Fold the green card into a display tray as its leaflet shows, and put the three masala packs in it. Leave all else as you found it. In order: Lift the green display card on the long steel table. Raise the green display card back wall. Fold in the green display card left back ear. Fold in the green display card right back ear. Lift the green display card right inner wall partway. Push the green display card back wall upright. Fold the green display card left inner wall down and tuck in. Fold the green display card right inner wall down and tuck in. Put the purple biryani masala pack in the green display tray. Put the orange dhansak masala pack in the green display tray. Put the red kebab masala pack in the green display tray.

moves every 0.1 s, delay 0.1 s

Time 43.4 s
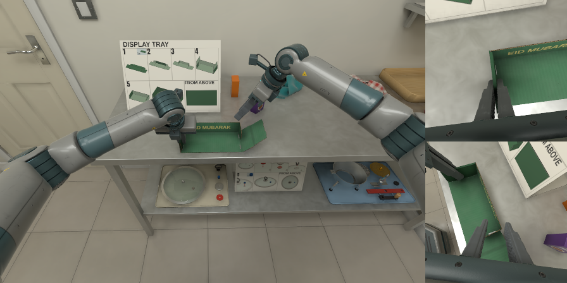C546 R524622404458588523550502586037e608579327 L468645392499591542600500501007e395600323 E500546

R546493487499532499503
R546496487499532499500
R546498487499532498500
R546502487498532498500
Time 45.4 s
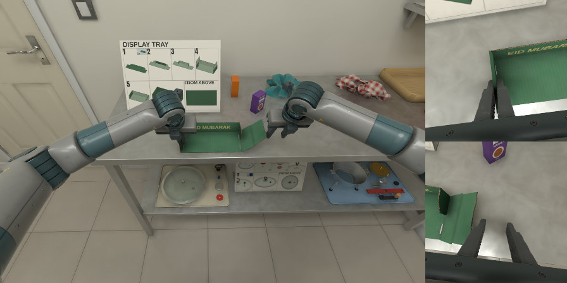C546 R556638394500591542600500501045e623588314 L468645393499591542600500501007e395600323 E500546

R459474498
R452482498
R449490498
R451498498
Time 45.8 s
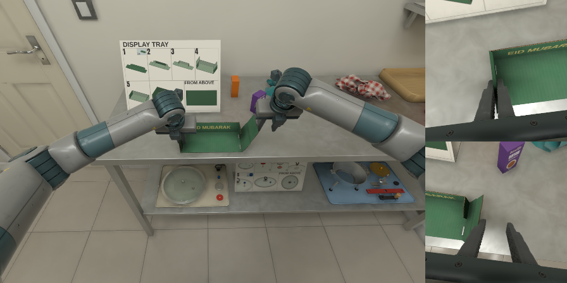C546 R544630393499591542600500501045e615586321 L468645393499591542600500501007e395600323 E500546

R457504499
R466509499
R472514499
R478519498
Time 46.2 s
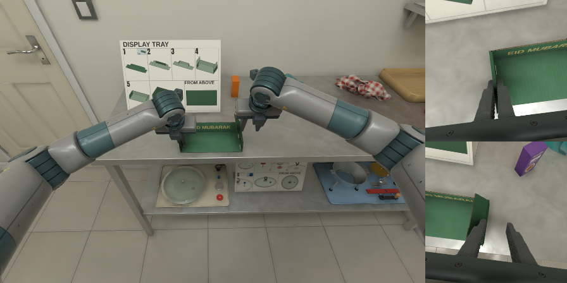C546 R529631393500591542600499501044e602588327 L468645393499591542600500501007e395600323 E500546

R483523498
R487525498
R491526498500500501503e492512499
R496522499500500501503
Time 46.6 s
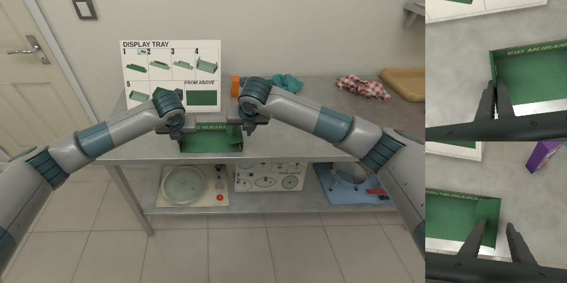C546 R523638393500591542600500501046e598592328 L468645393499591542600500501007e395600323 E500546

R501517500500500500490
R504510499
R506504499501500500486
R506501499
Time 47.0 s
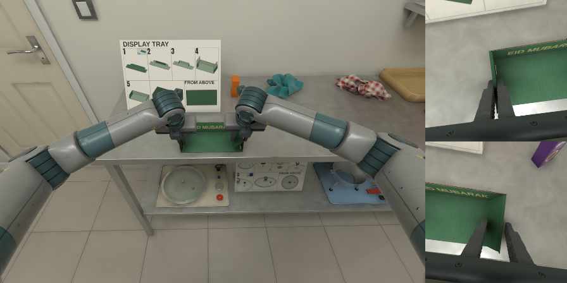C546 R523643393500591542600500501038e598593327 L468645393500591542600500501007e395600323 E500546

R506499499500500500488
R504498499500500500500
R504498500500500500491
R503498500500500499481
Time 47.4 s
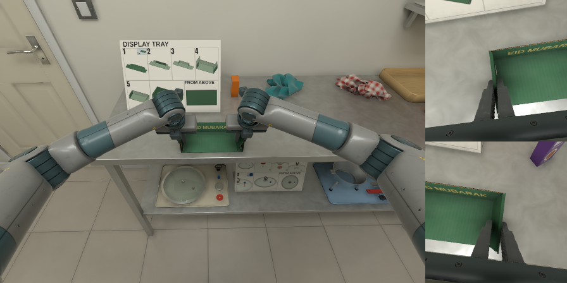C546 R524644393499591542600501501018e599594326 L468645392500591542600500501007e395600323 E500546

R502499499500500499500
R500499499
hold
hold
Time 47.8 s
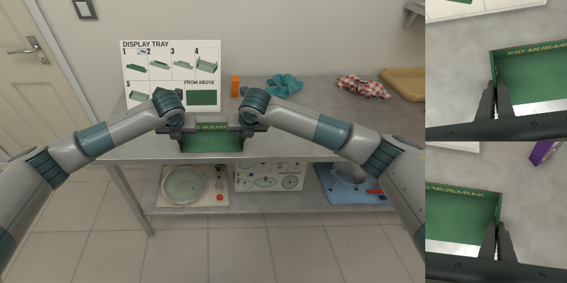C546 R524644393499591542600500501005e600593326 L468645393499591542600500501007e395600323 E500546

R500499499500500500508
hold
R500502499
R500504499
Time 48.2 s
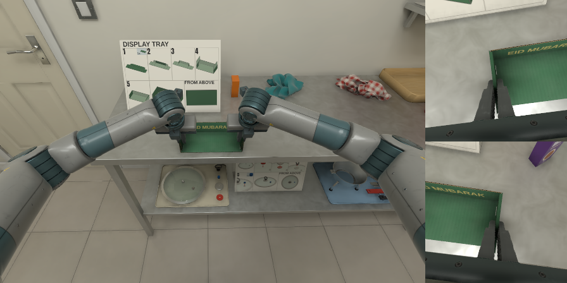C546 R524644393499591542600500501006e600593326 L468645393499591542600500501007e395600323 E500546

R500507499
R500510499500500500508
hold
hold
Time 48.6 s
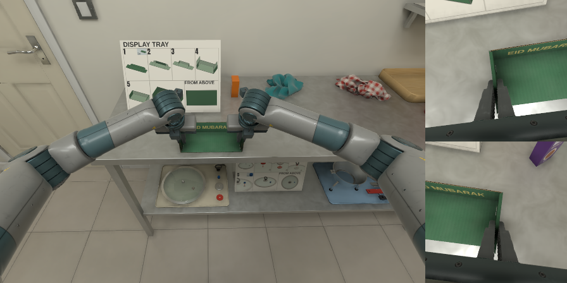C546 R524645394499591542600500502007e600594326 L468645393499591542600500501007e395600324 E500546

R501503499
R500500499
R500499499
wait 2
R500499499500500500524 L500499499500500500524
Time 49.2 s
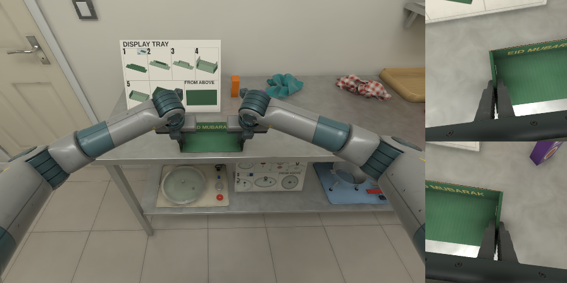C546 R524645393499591542600500501006e600594326 L468645393499591542600500501007e395600323 E500546

hold
hold
hold
R500495498 L500495498
R500474497 L500474497
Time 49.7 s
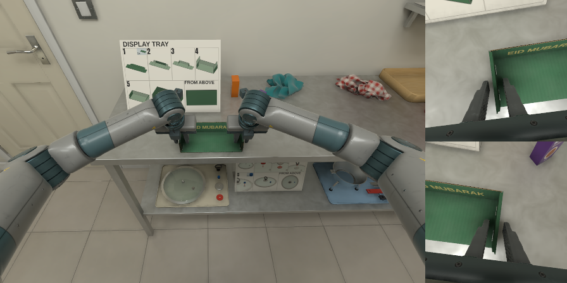C546 R524645393499591542600500501030e600594326 L468645392499591542600500501031e395600323 E500546

R502451498501499500522 L499450497501500500516
R509436508503491501500 L496434507503500500500
R517436521506483502540 L491430518506500500531
R526445538508476503500 L486430531508500500500
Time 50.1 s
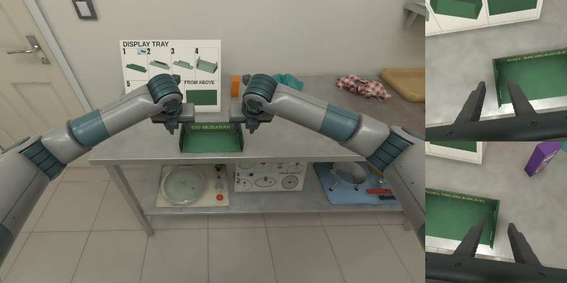C546 R526631394497590544600501506067e602589327 L467630393500590544600500501060e395594326 E500546

R534455550509473504523 L482431540509500501517
R538466558510472504500 L479432547509500501500
R541474562510471504500 L477433550510500500517
R541482565511471505500 L476434553510500500500
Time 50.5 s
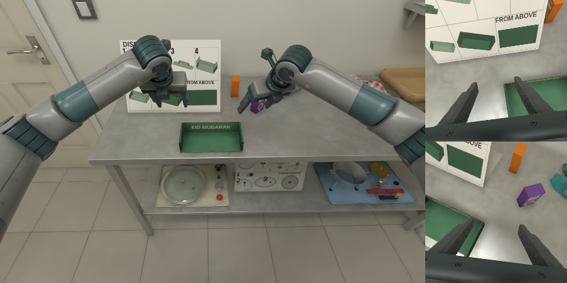C546 R536617410479585548593503536098e612580324 L461608407499585552600501501094e394582330 E500546

R541489566511472505500 L475435553510499500517
R536498565510477504500 L476439552510499500500
R531505563508483503500 L477443550510500500506
R520508547506489502500 L478445550510500500500
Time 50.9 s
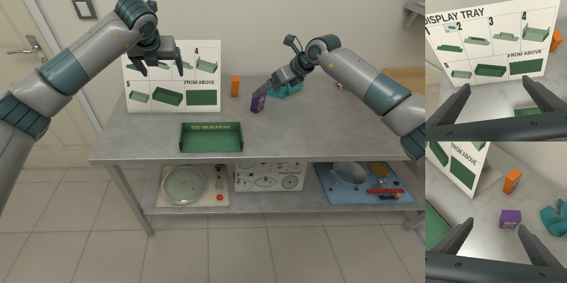C546 R550614434459578547577502564098e611577326 L453586426499579561600500502120e395567333 E500546

R510506527 L477445550510500500500
R503503510 L477446549510500500500
L478447548511500500500
L479451545511500500500
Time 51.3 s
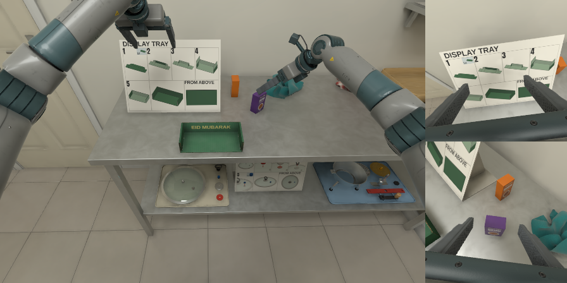C546 R553616441456577547573501568098e607576328 L446571441499573568600500501120e397559335 E500546

L480454543511500501500
L482459538509499501500
L485462533
L489472523
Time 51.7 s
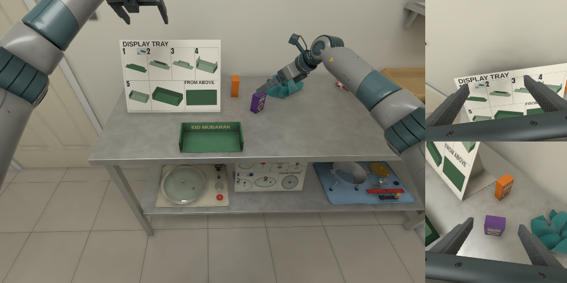C546 R553616441456577547574500568098e607577328 L440555456498566575600500502120e404548337 E500546

L494483512502500500500
hold
hold
hold
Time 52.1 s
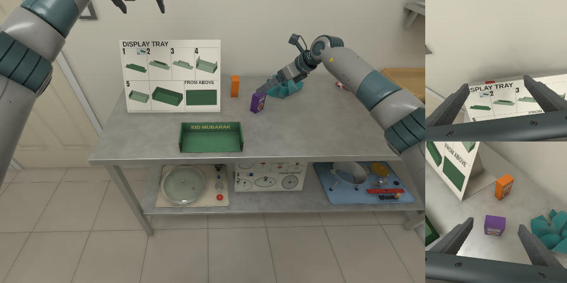C546 R553616441456577547574500568098e607577328 L438551460498565576600500502120e407545338 E500546

hold
hold
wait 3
R495510503
R489522508
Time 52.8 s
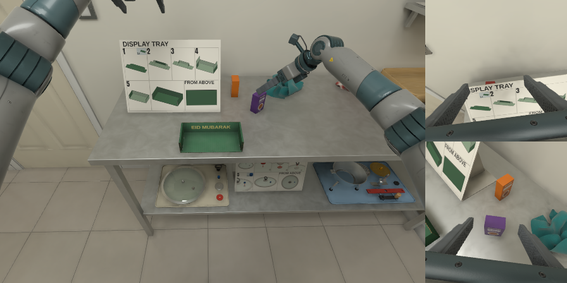C546 R553616441456577547574500568098e607577328 L438551460498565576600500502120e407545338 E500546

R486533511500499500500
R485536512
R489532509
R491525506
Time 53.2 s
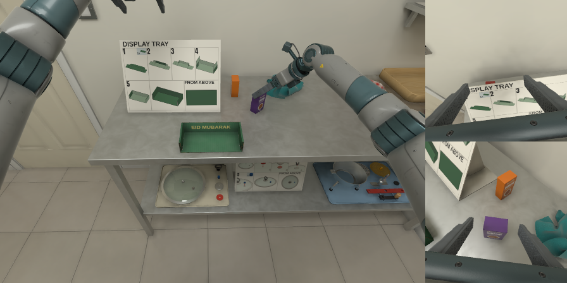C546 R549625445456577547573501568098e600580330 L438551460498565576600500502120e407545338 E500546

R495514503
hold
hold
L500499498
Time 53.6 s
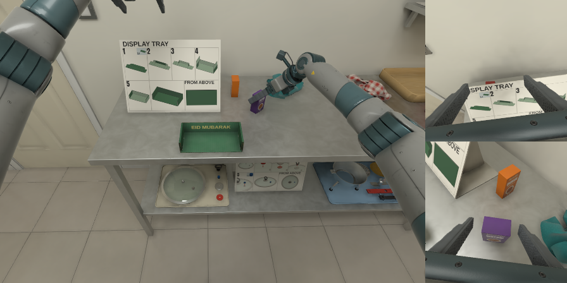C546 R547632447456577547573501568098e596582331 L438551460498565576600500502120e407545338 E500546

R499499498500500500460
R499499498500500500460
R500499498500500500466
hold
